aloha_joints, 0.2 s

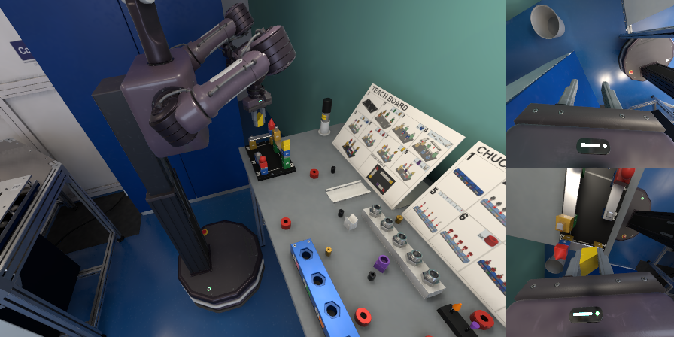R joints 113 -3 -103 101 -71 20 84, 353 97 170, -1 0 -100, -94 -35 0, 27. L joints 115 3 106 108 65 18 -48, 322 534 142, -1 0 -100, -43 -90 0, 46. Torso joints 792. Base. Camera 180 -795 707, 10 74 -66, 97 -22 -11
[1.999, 0.056, 1.858, 1.890, 1.137, 0.316, -0.831, 0.41, 1.980, -0.061, -1.792, 1.758, -1.246, 0.357, 1.470, 0.24, 0.792, 0.000, 0.000, 0.000]

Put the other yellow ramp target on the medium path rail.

[2.000, 0.056, 1.857, 1.891, 1.138, 0.317, -0.832, 0.41, 1.986, -0.098, -1.785, 1.772, -1.220, 0.349, 1.677, 0.00, 0.792, 0.000, 0.000, 0.000]
